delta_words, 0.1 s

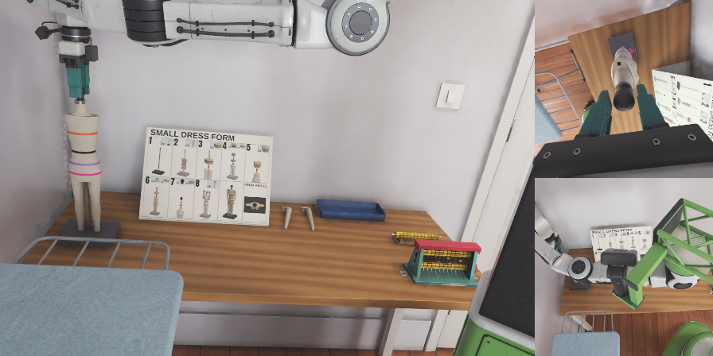R -451 254 1067, 0 100 0, -2 0 100, 38. Base. Camera 683, 4 38 92, 99 -10 0

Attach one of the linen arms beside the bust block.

R up 2 tipaway 0
